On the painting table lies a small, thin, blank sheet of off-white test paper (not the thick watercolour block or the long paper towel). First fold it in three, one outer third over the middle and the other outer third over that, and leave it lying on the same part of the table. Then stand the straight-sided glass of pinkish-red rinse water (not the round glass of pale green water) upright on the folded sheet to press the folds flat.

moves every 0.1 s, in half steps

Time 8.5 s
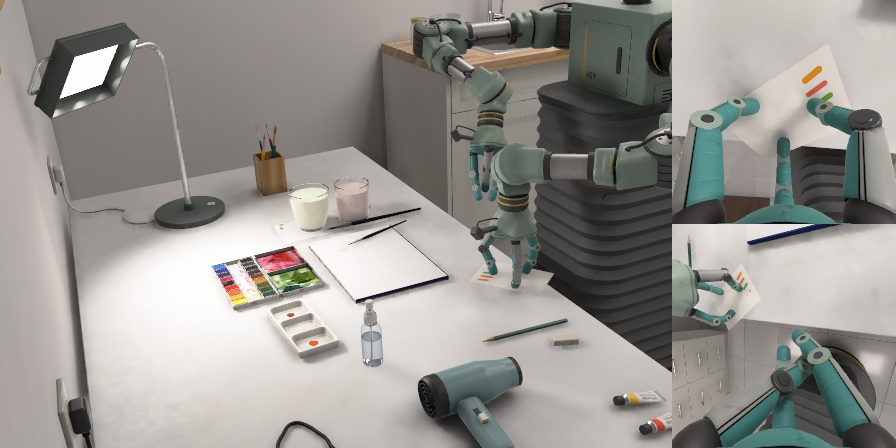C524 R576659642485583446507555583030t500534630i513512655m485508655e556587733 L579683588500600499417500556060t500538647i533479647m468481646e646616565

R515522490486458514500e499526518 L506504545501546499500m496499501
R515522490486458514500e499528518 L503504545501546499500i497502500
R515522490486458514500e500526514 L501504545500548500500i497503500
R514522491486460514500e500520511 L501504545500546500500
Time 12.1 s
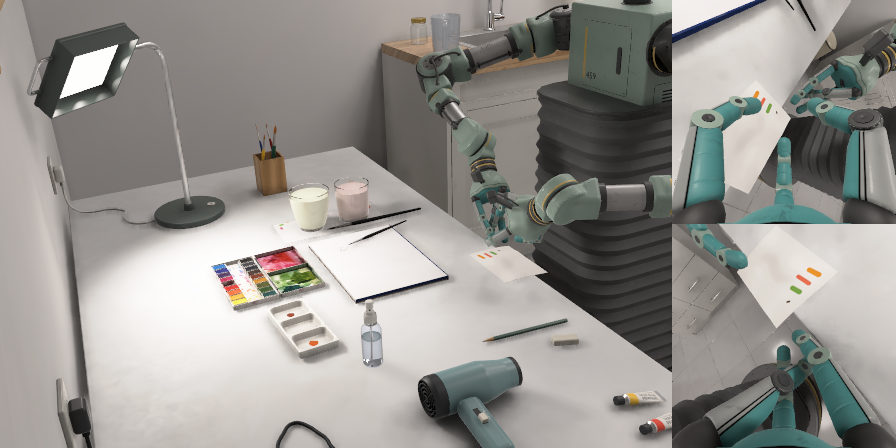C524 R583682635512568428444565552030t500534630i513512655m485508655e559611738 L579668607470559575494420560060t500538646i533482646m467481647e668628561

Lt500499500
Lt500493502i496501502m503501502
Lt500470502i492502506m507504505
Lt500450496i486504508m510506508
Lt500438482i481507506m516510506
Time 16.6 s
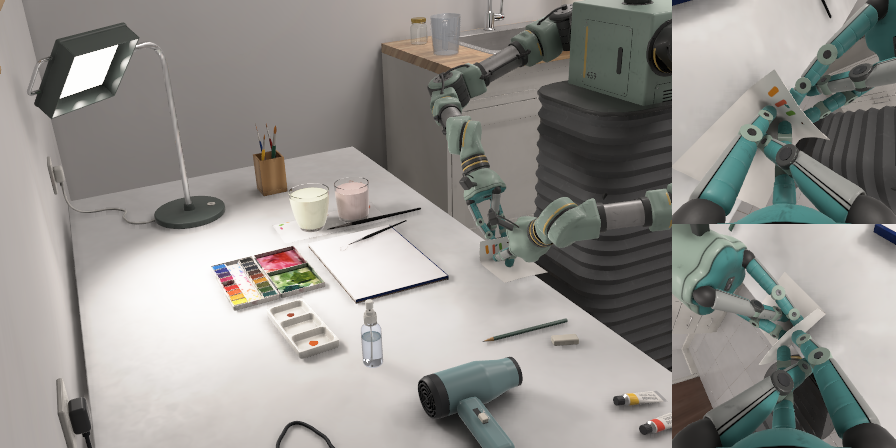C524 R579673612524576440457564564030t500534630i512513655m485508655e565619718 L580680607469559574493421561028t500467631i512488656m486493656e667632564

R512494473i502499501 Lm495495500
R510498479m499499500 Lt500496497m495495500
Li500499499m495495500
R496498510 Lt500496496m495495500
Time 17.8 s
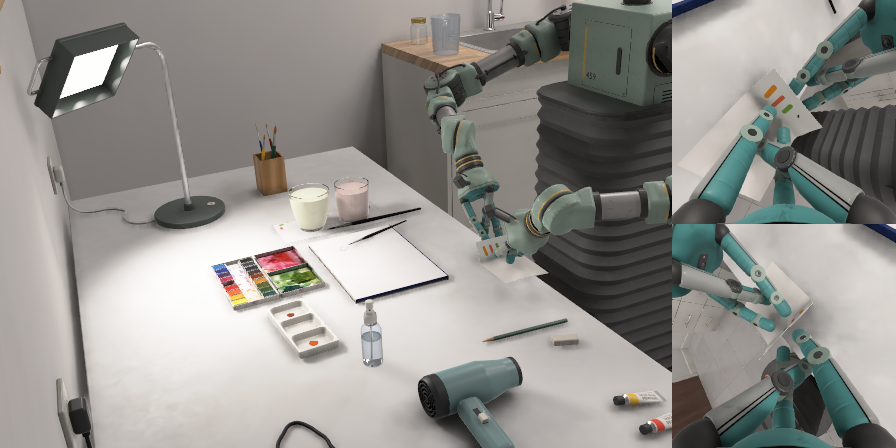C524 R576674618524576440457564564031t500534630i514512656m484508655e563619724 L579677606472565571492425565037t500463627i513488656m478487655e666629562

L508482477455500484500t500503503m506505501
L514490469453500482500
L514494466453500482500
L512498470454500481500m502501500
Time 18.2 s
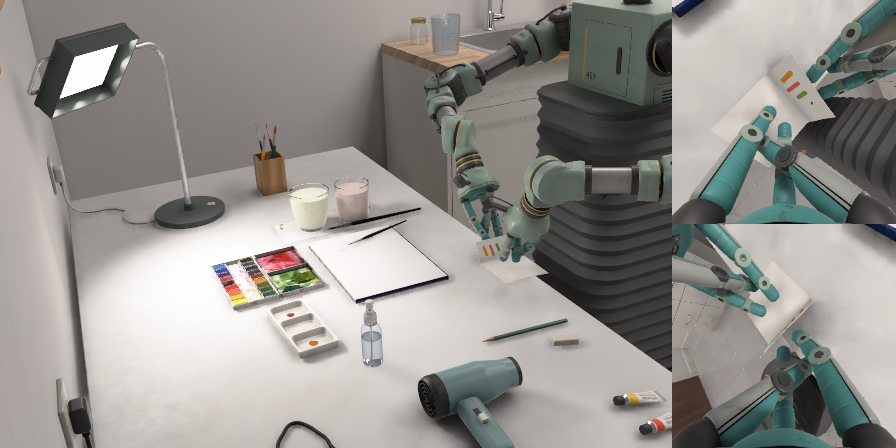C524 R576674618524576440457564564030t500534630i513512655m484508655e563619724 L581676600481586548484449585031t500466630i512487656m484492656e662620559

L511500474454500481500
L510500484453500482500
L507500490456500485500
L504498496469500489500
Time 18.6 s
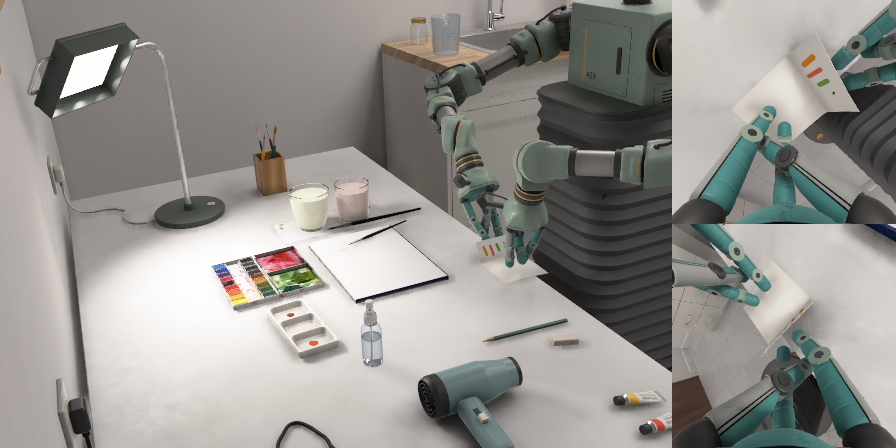C524 R576674618524576440457564564030t500534630i513512655m484508655e563619724 L583677596490597523480475595030t500466630i512487656m484492656e656614559

hold
hold
hold
R501496499 L499502499
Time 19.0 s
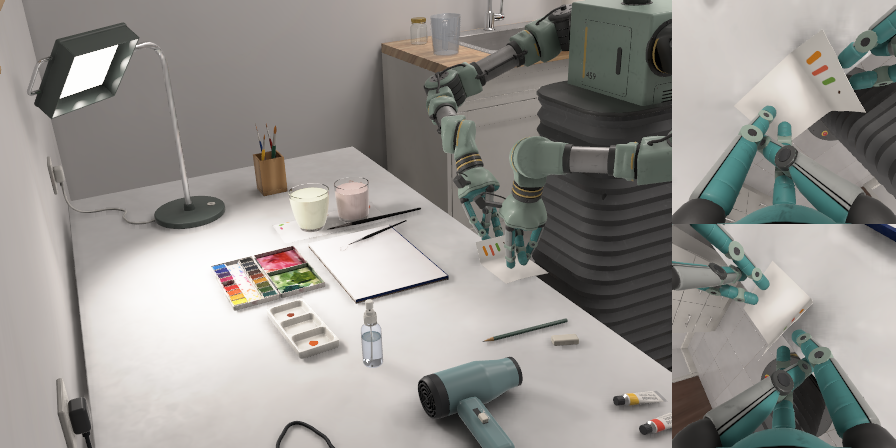C524 R576674618524576440457564564030t500534630i513512655m484508655e563619724 L583677595492598519480479596030t500466630i512487656m484492656e654613560

R503494494 L496508496
R504490493 L497518497
R507488490 L500522500
R508488486 L501516501
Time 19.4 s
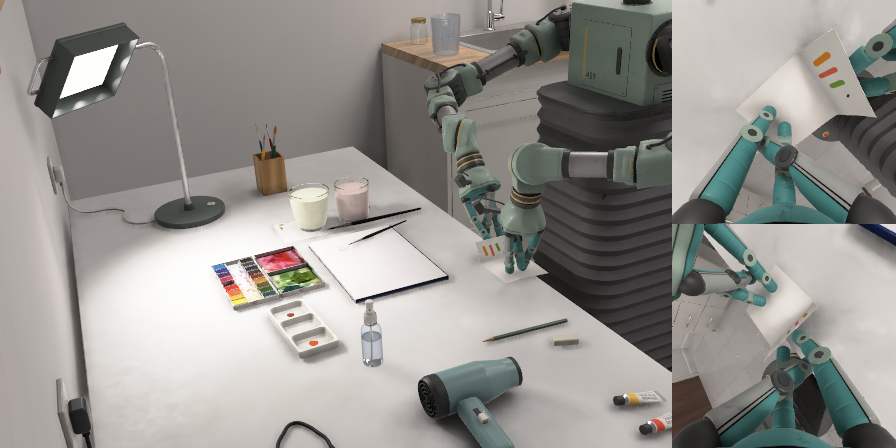C524 R577673616524576440457564564030t500534630i513512655m484508655e563619722 L582680595492598519479479596030t500466630i512487656m485492656e653614560

R511488480
R511492474 Lm499499500
R512498470
R512504470
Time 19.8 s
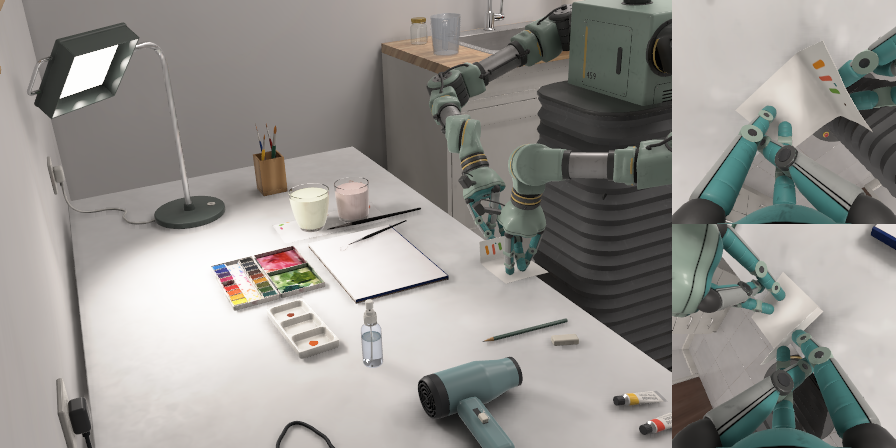C524 R578672612524576440457564564030t500534630i513512655m484508655e564618718 L582680594492598519479480596030t500466630i512488656m484493655e653614560

R514508472 Li501500500m500499500
R512510476 Lm500498500
R511512480 Li502499500
R510516484 Li501500500
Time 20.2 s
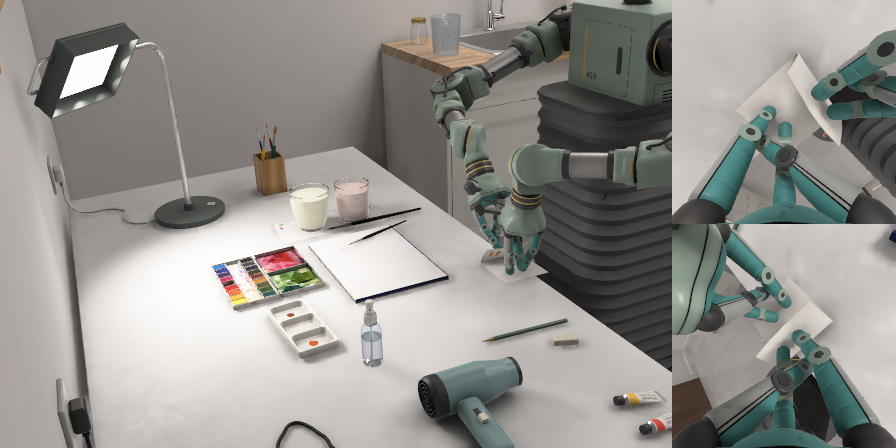C524 R580674607524576440457564564030t500534630i513512655m484508655e566619713 L582680594492598519479480596030t500466630i513487655m484493655e653614560

R507518487m501500500
R506518491 Lm501498500
R503518494
R503520497
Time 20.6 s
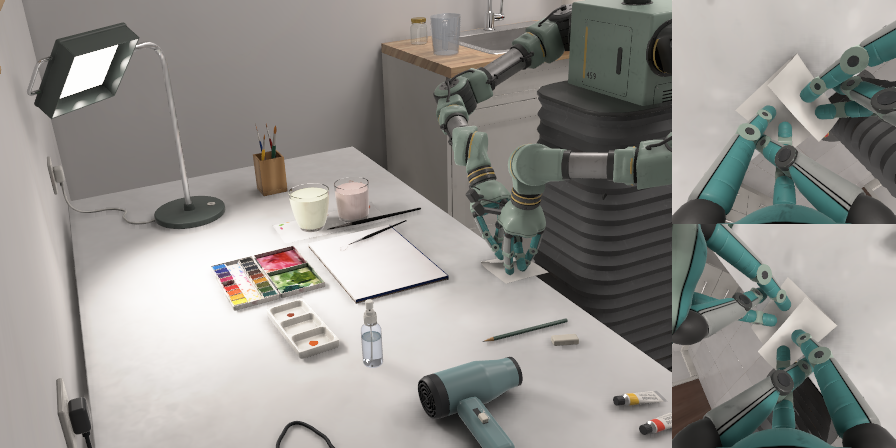C524 R581678605524576440457564564030t500534630i513512655m485508655e568621711 L582680594492598519479480596030t500466630i513487655m484493655e653614560

R503520500 Lm502498500
R501514501
R501506501
R501494501491500497500i499500500
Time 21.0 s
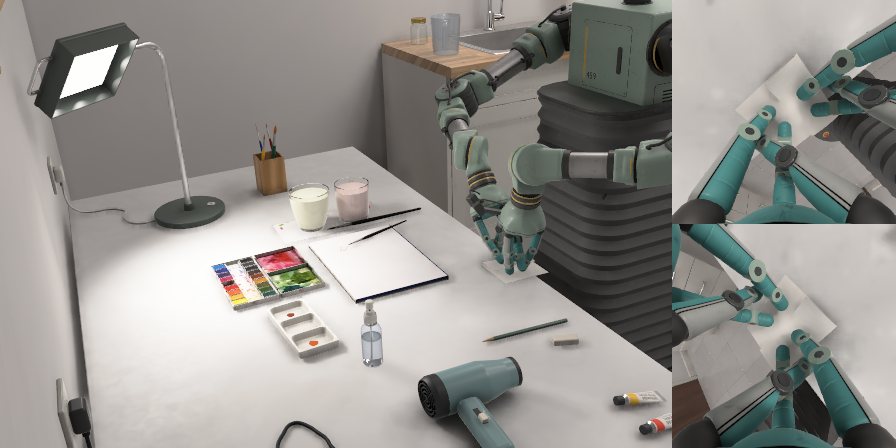C524 R581680605524576440457564563029t500534630i513512655m485507655e569623710 L582680595492598519479480596030t500466630i513487655m485492655e653614560

R503486500483500495500m500502500 Lm501498500
R504486493476500490500i500501501
R507488484473500490500m499501501
R504496482474500489500
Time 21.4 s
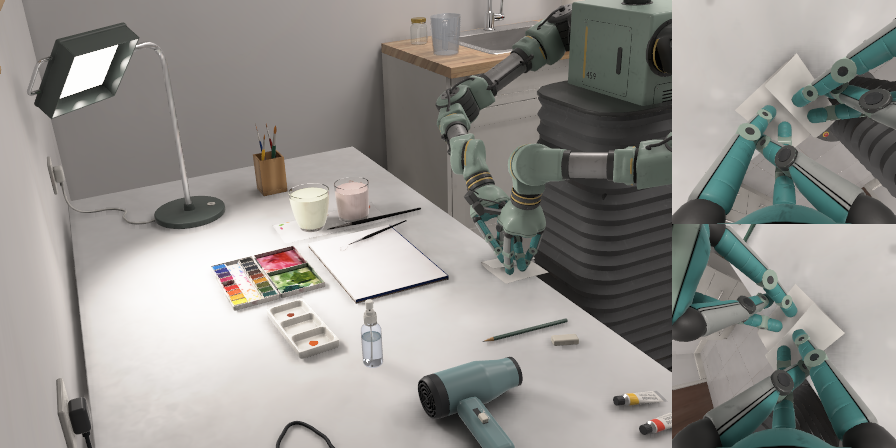C524 R582678603528566430460574554031t500534630i513513656m484509656e570628714 L582680595492598519479480596030t500466630i513488655m485492655e653614560

R503502483476500490500i501500500
R500512489i499499499m499500500
R500522497m498501500
R500518500i499499499
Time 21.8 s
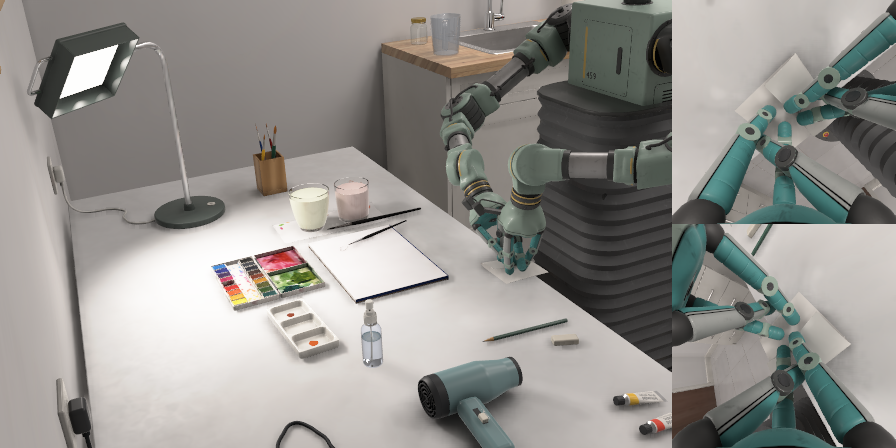C524 R582679601530559425463580547026t500534629i508510655m486508656e573634714 L582680595492598519479480596030t500466630i513488655m485492655e653614560

Ri499499499m498501500 L500500503m501497501
Ri505503501 L500488503
L501476501
Rm496502501 L511474494506502506500m501500500
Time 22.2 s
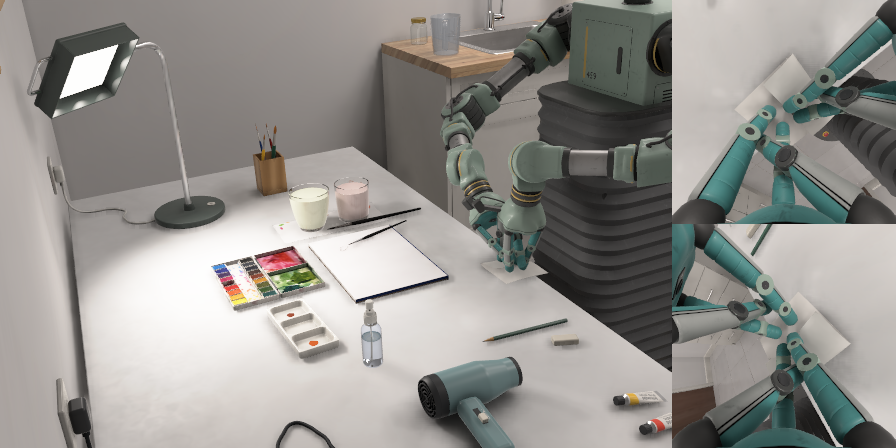C524 R582680601530559425463579548023t500534630i507509654m488506655e573634714 L582678595492598519480479596031t500466630i513488655m485489656e653614560

Rm496502501 L522482488513502513500m500502499
R501510504499500499500 L537492480521504518500
Rm496503501 L545496477527504524500
L548494474529504525500m501502499
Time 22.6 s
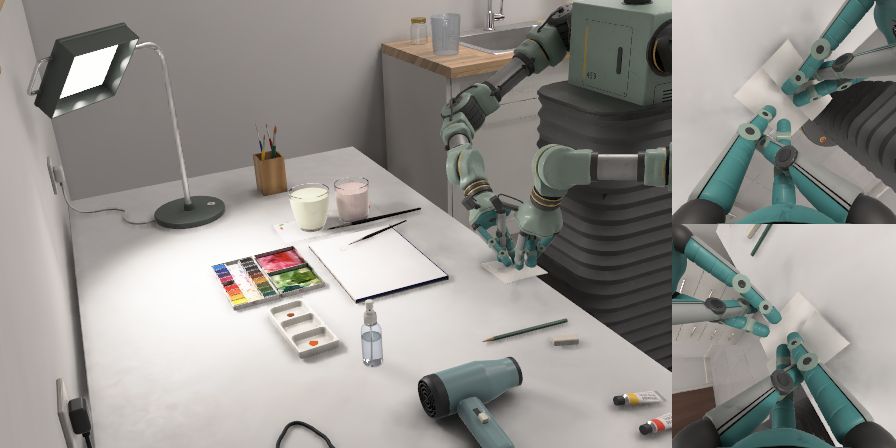C524 R582680601530559425463580548024t500533630i508509654m487507655e573634714 L588677592482593532485466593027t500466630i513488655m490494655e664614556

R503510503 L551494474530504526500m495498501
Rm497501500 L551494474530504526500
Rm497501500 L551496474531506528500
Rm498501500 L548496474531506528500
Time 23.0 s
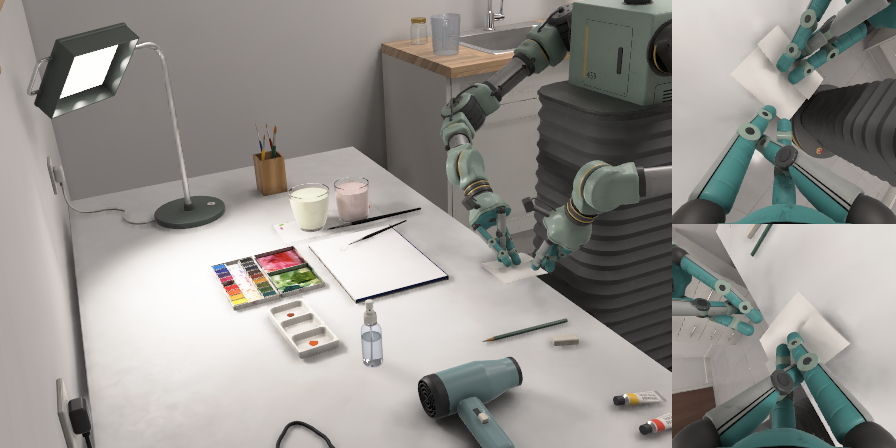C524 R582680601530559425463580548023t500533630i508509654m488506655e573634714 L597676588469582548495448585027t500466630i513488655m490494655e682615554

L545500474529504528500
L539510477524502524500
Rt500501499 L531522483519502518500
L520530491
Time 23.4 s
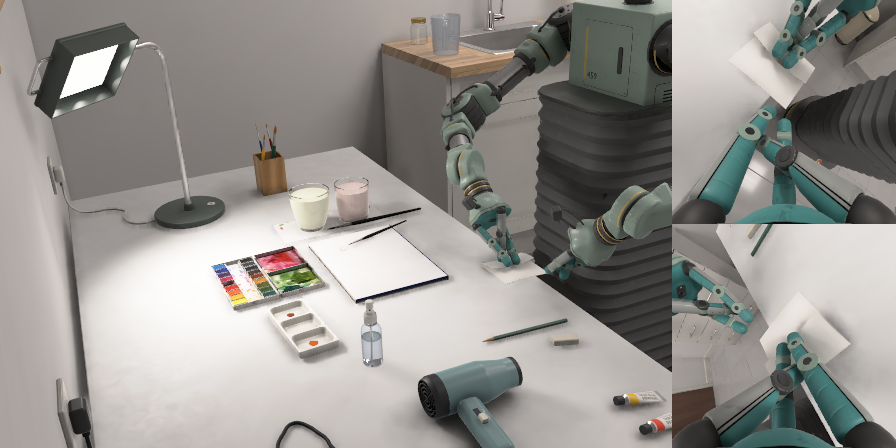C524 R582680601530559425463579548022t500533630i508509654m490505655e573634714 L603678584460569560504436577027t500466630i513488655m489494655e693615554

L511530497
L504520501
hold
Rm495503501
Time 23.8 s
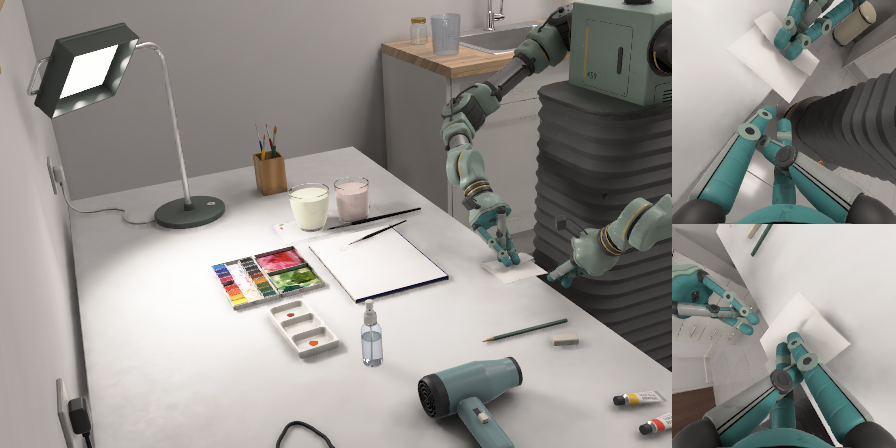C524 R582680600530559425463580548022t500533630i508509654m490505655e573634714 L604681584459568560505435576027t500466630i513488655m489494655e694617555

hold
Rt500501498
hold
hold
L499498501
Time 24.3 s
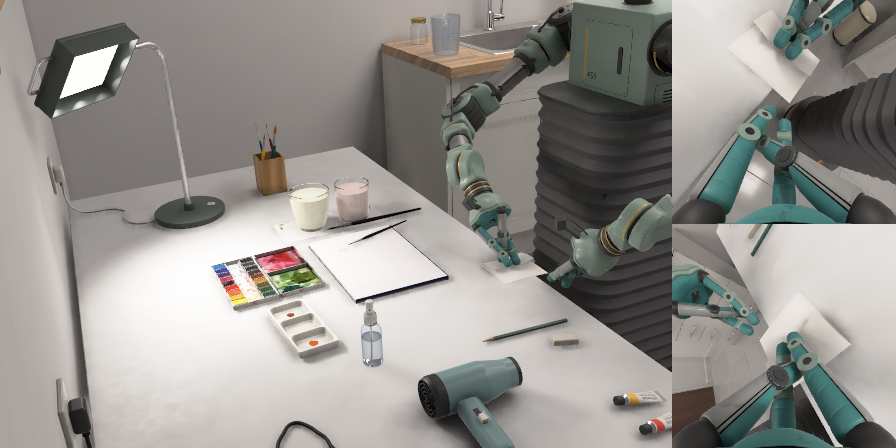C524 R582680600530559425463580548021t500533630i508508654m490505655e573634714 L604681583459568560504435576027t500466630i513488655m489494655e694617555

Rt500502498
L499498501
Rt500503498
hold
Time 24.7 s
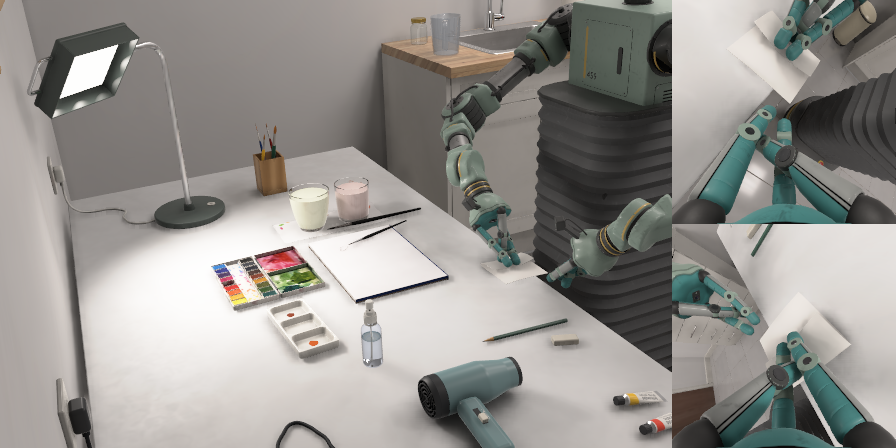C524 R582680600530559425463580547021t500533630i508508654m490505655e573634714 L603681583459569560505435576027t500466630i513488655m489494655e694617555

Rt500504497
Rt500503497
hold
Rt500502498 L501500501
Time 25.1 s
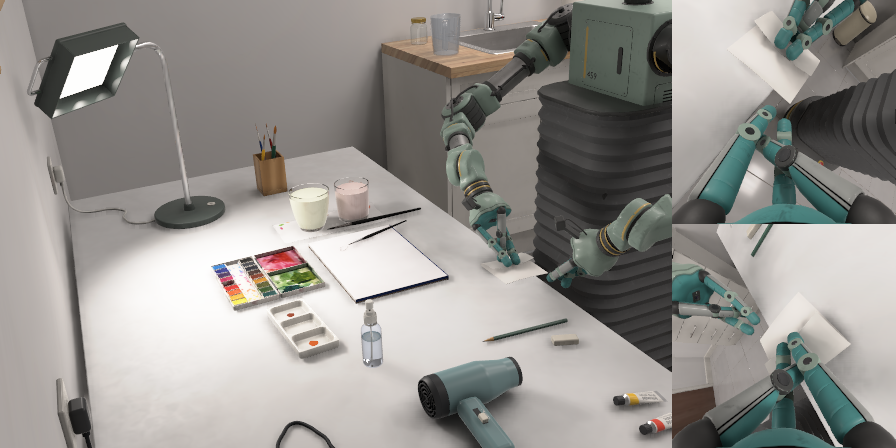C524 R582680600530559425463580547022t500533630i508509654m490505655e573634714 L603681583459569560505436576027t500466630i513488655m489494655e694617555

L497510509
Rt500503498 L492526523
L485536536
L481534543
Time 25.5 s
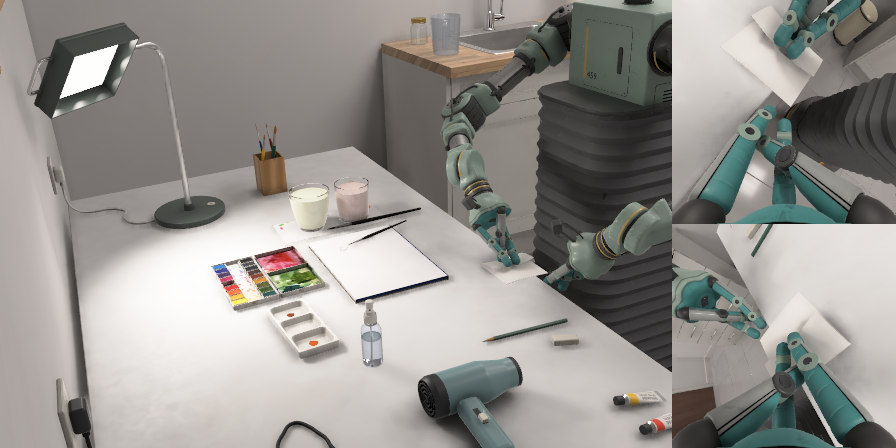C524 R582680600530559425463580548022t500534630i508509654m490505655e573634714 L602685586459569560505436576027t500466630i513488655m489494655e692620556

L479522544
L484506540
Rm495503501 L488486530
L493468518i501500500
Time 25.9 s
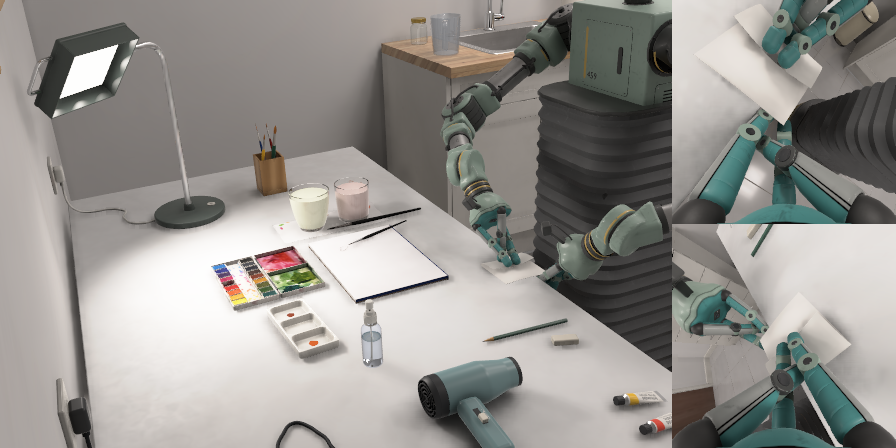C524 R582680600530559425462580547022t500534630i508509654m490505654e573634714 L599688593459569560504435576026t500466630i512488655m489494655e689623557

L497454509501500499500
L497448503501500493500
L486450497501500487500
L469462495503500480500
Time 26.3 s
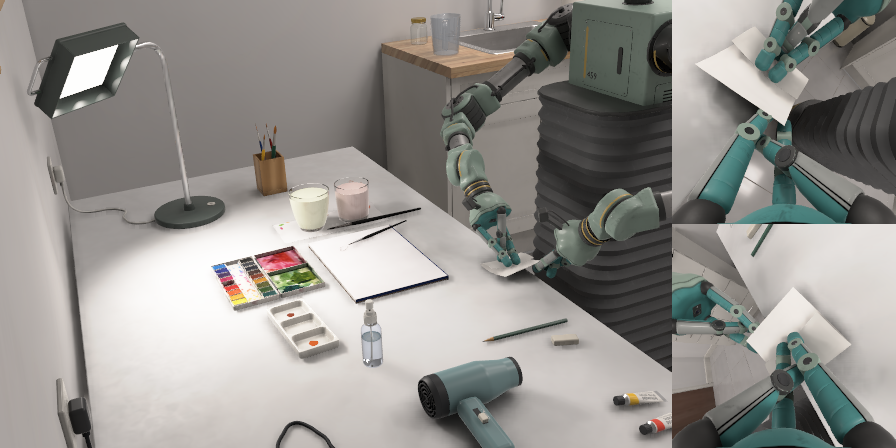C524 R582680600530559425462580547022t500534630i508509654m490505654e573634714 L599681594461569561503435576027t500466630i513488655m489494655e689619555

L455472492501498476500
L450480491501496473500
Rm493504501 L453484494498494476500
L459484499497496480500
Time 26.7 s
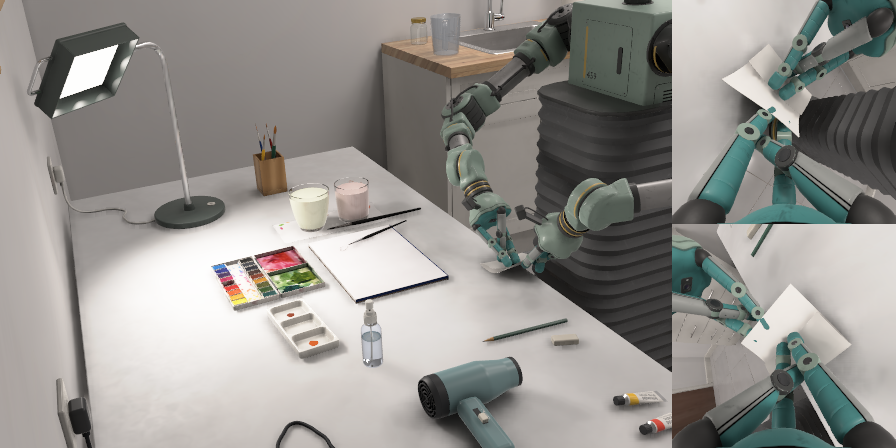C524 R582680600530559425463580547022t500534630i508509654m490505654e573634714 L591676592471574561491435575027t500466630i512488655m489494655e677619556

Rm491505501 L468482510497498486500
Rm491506501 L476478522
Rm490506501 L482480530m500501499
Rm489507501 L486484537m494497501
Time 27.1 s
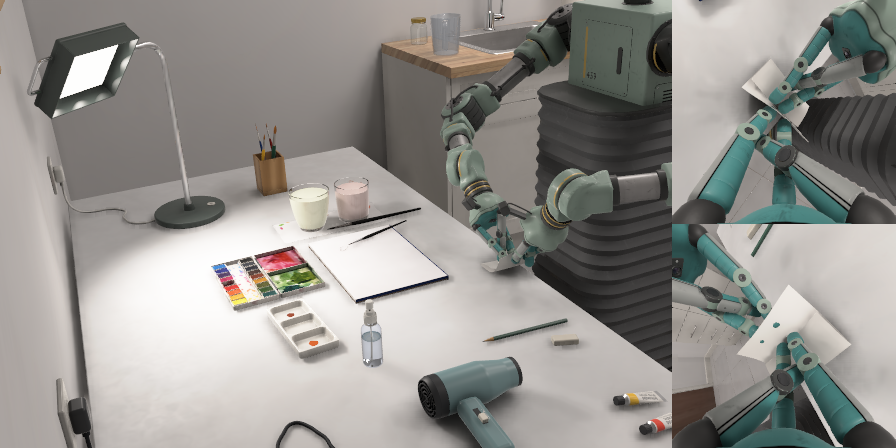C524 R582680600530559425463580547022t500534630i508509654m489505655e573634714 L586673594475576560486436576027t500466630i512488655m489494655e670618556

Rm488507501 L486488537i501500501m498500499
Rm485508500 L488492536m490495501
Rm488506500 L489494528m490495501
Ri507503501m493503500 L493498521m488494501
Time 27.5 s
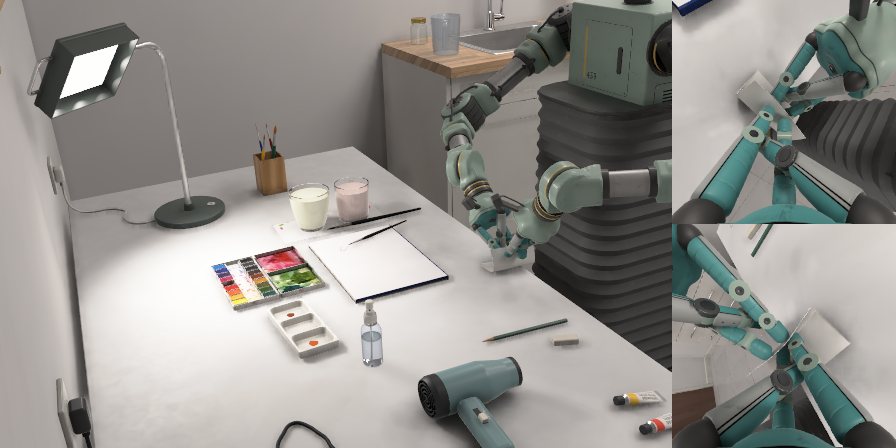C524 R582680600530559425463580547029t500534630i507510654m481509654e573634714 L583672600475576559486436576028t500466630i513486656m488494655e668619557

Rt500503497i508503501m494504501 L499500504i503500500m495498499
Ri508504501m496503501 L510498481m491496499
Ri509504501m497503502 L518500459m492496499
Ri507503500m498503502 L525504446i503499500m496497499
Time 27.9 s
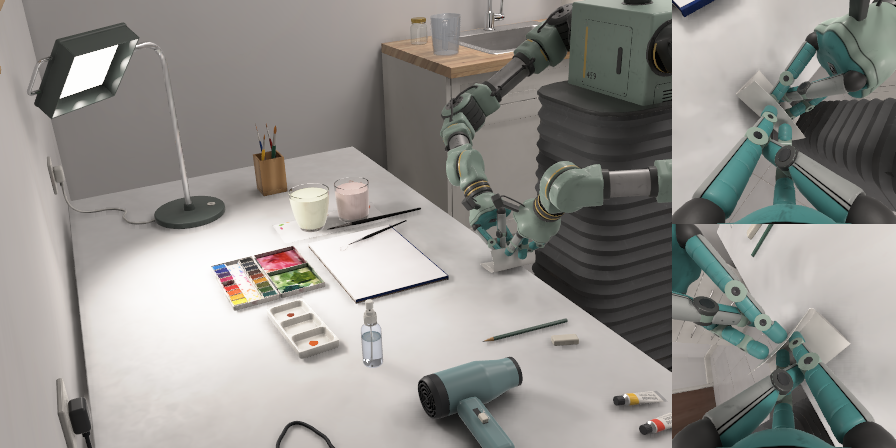C524 R582680600530559425463580547031t500534630i509510655m480510654e573634714 L584672598475576559487436576032t500466630i512489655m480490654e669618557

R500502506i499499499m499502502 L522508452i503498500m501500501
R497486506500498500500i501501500m500502502 L515508467i505497500m505502501
R496474507507496501500m502501501 L508504483i503497501
R494470506520498508500m501501501 Li503497501m505502500
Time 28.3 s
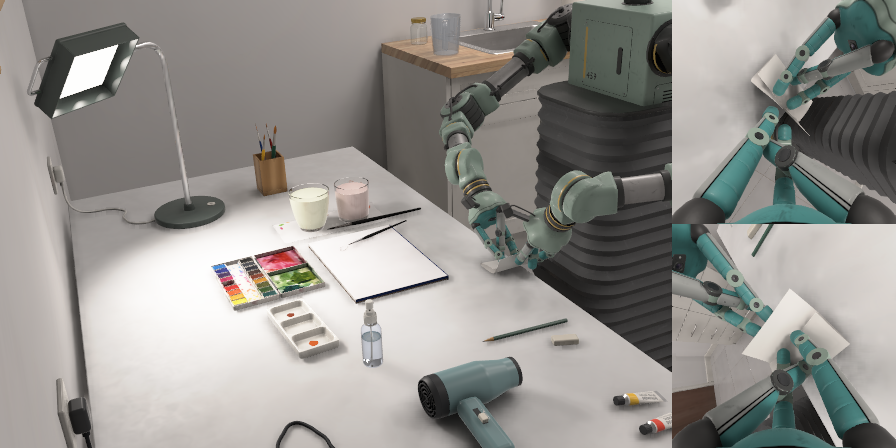C524 R581678601530560426462579548034t500535628i512512655m481511656e572633714 L587674590475576560486436576031t500466630i511489655m482490655e672618556

R494470511534498514500t500500499m502499500 L503496500m504502500
R496472516541500518500t500498502m503498500 Li503498501m502501500
R495476520543500519500 Li503499500
R493482518543500519500
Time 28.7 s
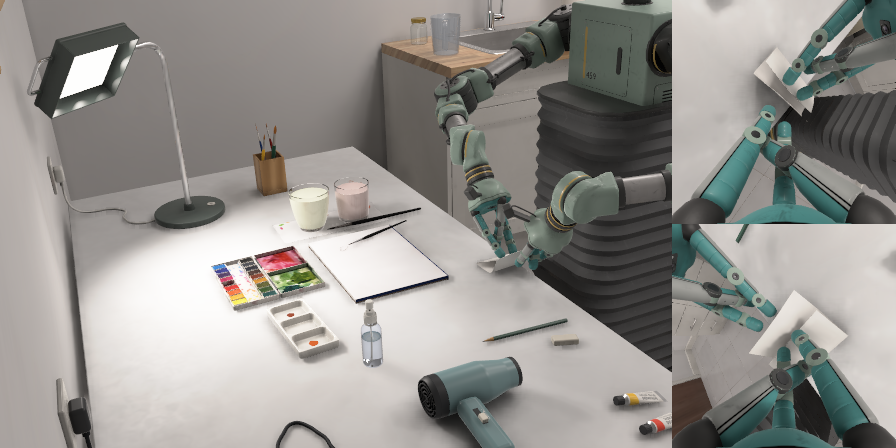C524 R580674603525577441455563563031t500534629i512512655m483509656e568619708 L587674590475576560486436576031t500466630i513487656m485492655e672617556

R496488513543500516500 Li502499500
R500492506543500516500 Li501499500
R503496500544500518500 Li503498501
R504498496543500519500 Li503498501
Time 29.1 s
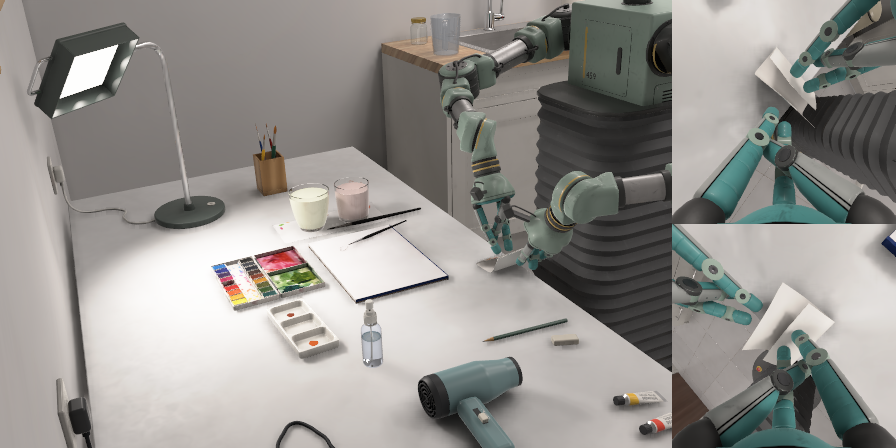C524 R579674605516591462450540577030t500534630i512512655m484509656e570606696 L587674590475576560486436576028t500466630i510490655m485492655e672617556

R504498496536500515500
R504496499521502510500m500499500 Li503498501
Li503498500
hold
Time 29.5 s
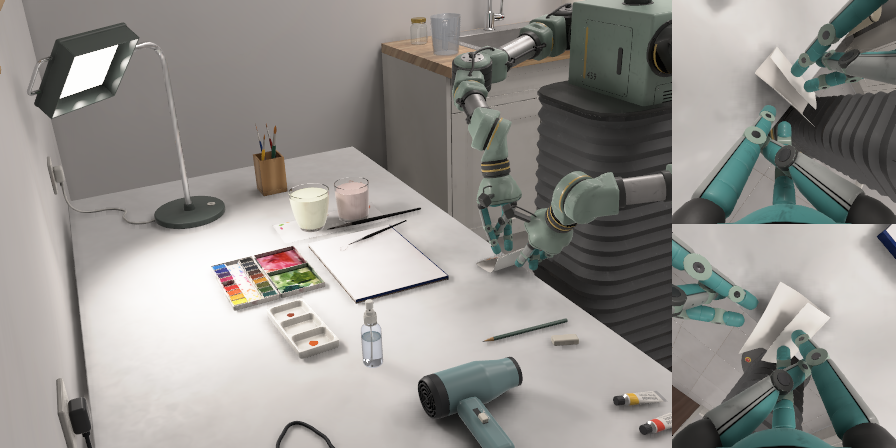C524 R579674604509597477448524582030t500534630i512512655m484508656e575600687 L587674590475576560486436576030t500466630i513488656m485492655e672617556

hold
Li502499500
hold
hold
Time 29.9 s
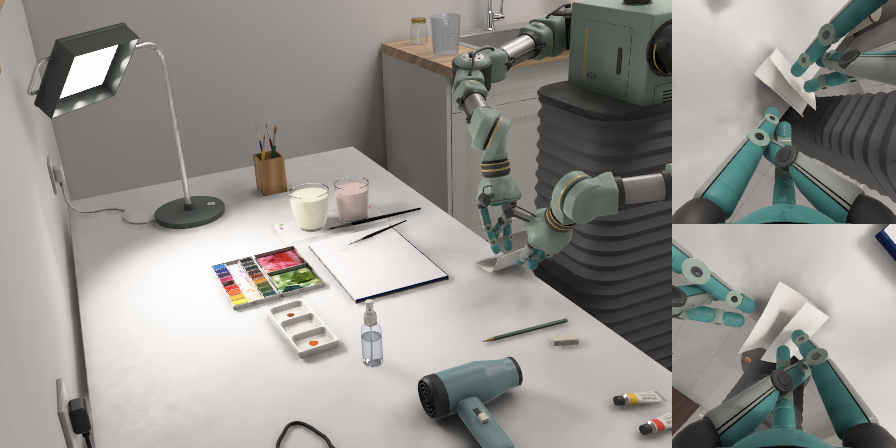C524 R579674604509597477448524582030t500534630i512512655m484508656e575600687 L587674590475576560486436576027t500466630i509490655m485492655e672617556

L504498501i504498501
hold
R503496503
Li504497501
Li504497501
hold
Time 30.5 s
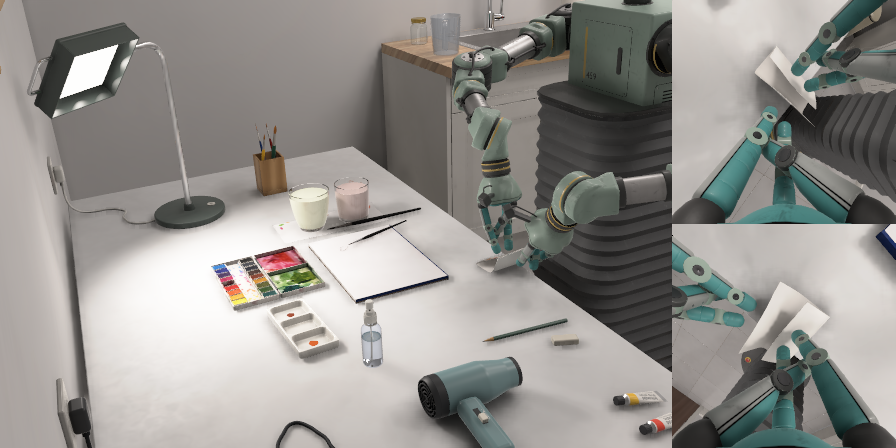C524 R579674604509597477448524582030t500534630i512512655m484508656e575600687 L588674590475576560486436576029t500466630i512488656m485492655e672617556

R500498503500498500500 L500496503499498499500i503499500
R494504506500490500500 L493494513500490500500i503499500
R487512507500484500500 L486490520500484500500
R489520509500486500500 L488490521500486500500i503498501
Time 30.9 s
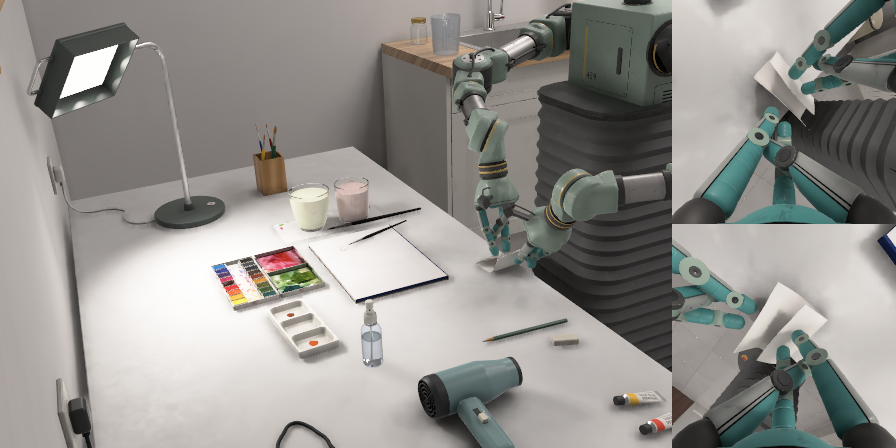C524 R578675605510597478445524580030t500534630i512512655m484508656e575601687 L586674591473576558483436575028t500466630i510490655m485492655e673618556

R496522504 L492490514i503498501
R501524501 L497492511501498501500
R503522500 L497490511503500503500i503498501
R501514501 L496490516504500504500i503498500
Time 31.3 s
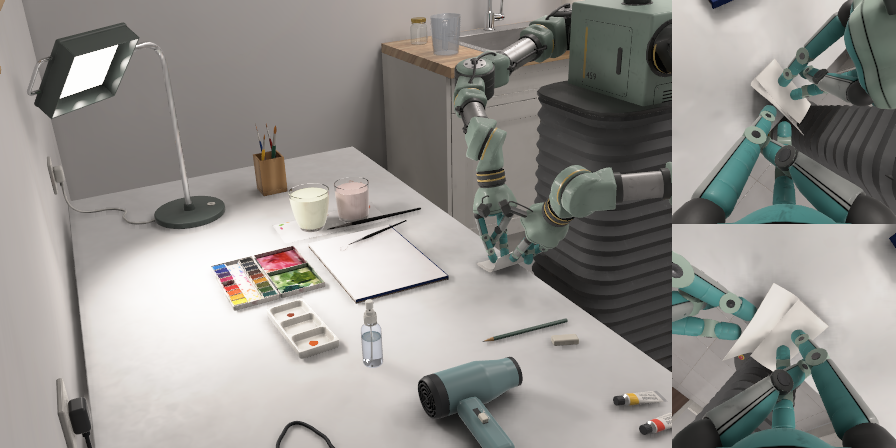C524 R578680604511597478442524578030t500534630i512512655m484508656e576604686 L585672593470576558481435574030t500466630i513488656m485492655e673618556

Ri501500500 L492490520506500503500
R501502504m502500499 L490496524506500503500
Ri501501500 L489500523507500504500i502499500
Rm501501499 L492502517506498503500
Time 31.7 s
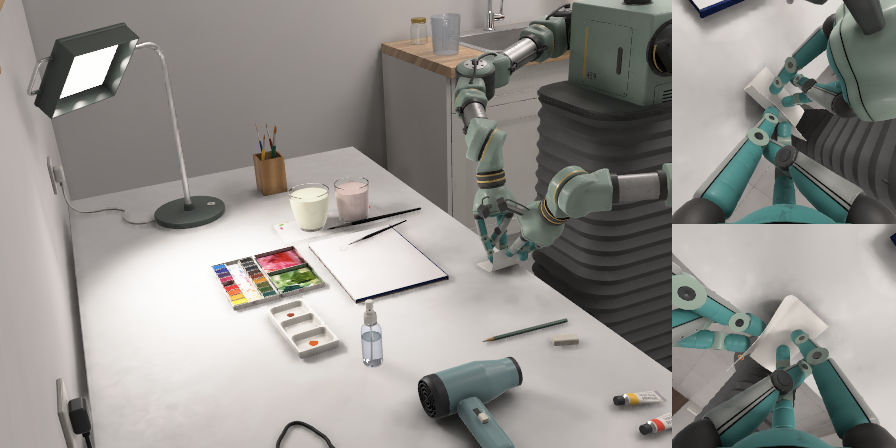C524 R577680605511597478442524578029t500534630i512512655m486507655e577604686 L583672597469573561482433572028t500466630i510489655m485492655e672619557

Rm499502500
L500498506i504498501
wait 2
Rm499502501 Li505497501
Li505497501
Ri502502500 Li506496501
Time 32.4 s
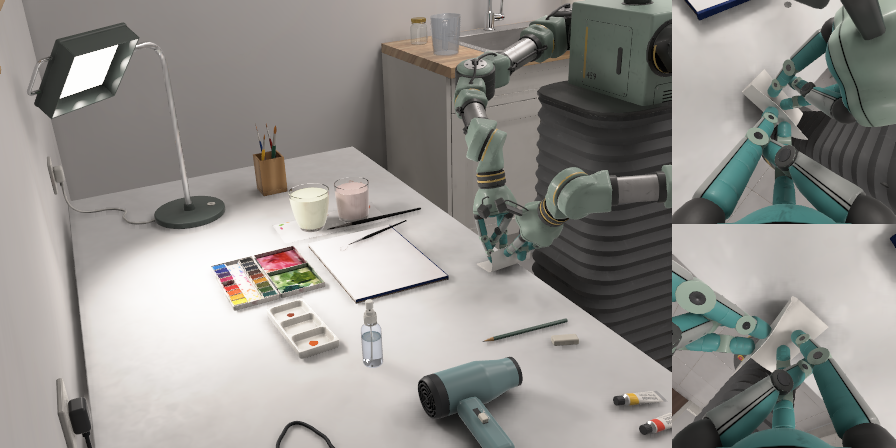C524 R577680604511597478442524578029t500534630i512512655m486507655e577604686 L583672598468572562482432571028t500466630i511489655m485492655e671620557

Rm498502501
Li507496500
Ri502501501m497503501 Li507496500
Li507496500
